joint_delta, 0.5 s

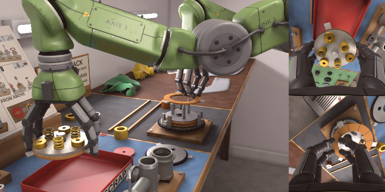R joints -22 -43 67 88 121 147 92, 344 -89 121, 0 0 -100, 63 78 0, 7, tips 19 -11 146, 18 11 147, -18 13 147, -18 -14 147. L joints 19 11 43 56 55 -141 41, 546 356 131, 0 0 -100, -100 -10 0, 102, tips 19 55 149, 18 -63 148, -18 -63 147, -18 68 148. Torso joints 784. Base. Camera 247 833 391, 25 -92 -29, -96 -26 -1

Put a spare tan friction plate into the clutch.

R505513474504516481510493t500513494i500478489m500478489r500521490 L500499502500501498502485t499483501i502531502m502530502r502462504 B500500500
